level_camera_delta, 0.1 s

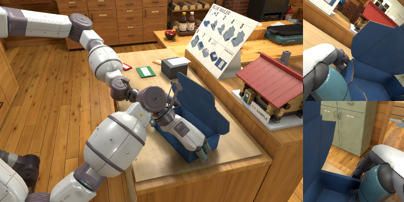R 162 566 519, 40 88 25, 53 0 -85, 5, tips 22 47 152, 30 72 153, 6 73 153. L 67 569 702, 49 37 -79, -85 0 -53, 119, tips 22 19 149, 30 -139 147, 6 -133 154. Base. Camera 1388, 0 57 82, 100 1 0

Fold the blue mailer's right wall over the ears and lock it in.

R500504500499500500495t502521492i500484493m500495498 L500500500500500500500t500499500i500500500m500505500 B500500500
